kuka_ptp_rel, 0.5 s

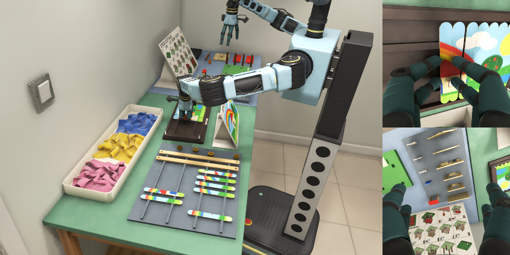R joints 90 48 -65 91 -89 115 134, 495 -253 321, 0 0 -100, 0 100 0, 112, tips 19 -66 131, 19 66 131, -19 66 131, -19 -66 131. L joints 77 44 -99 88 -92 57 -27, 524 158 38, 9 -26 -96, 32 -91 28, 14, tips 19 15 131, 19 -15 131, -19 -15 131, -19 15 131. Torso joints 713. Base. Camera -69 1231 798, 39 -74 -56, -88 -48 2

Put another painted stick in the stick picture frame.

L: PTP_REL {A1 2.06, A2 3.86, A3 0.99, A4 3.50, A5 1.19, A6 2.44, A7 -0.68}
L: GRIP(14.6)
